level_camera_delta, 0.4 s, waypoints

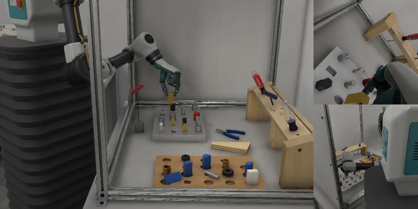R 53 420 1395, -1 96 -27, 100 0 -4, 6, tips 15 33 124, 16 62 125, 7 45 63, -10 43 56, -22 41 51. Base. Camera 1315, 0 32 95, 100 1 0

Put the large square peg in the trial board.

R502500496500499500494t502518494i503483494r500500500l501499501 B500500501
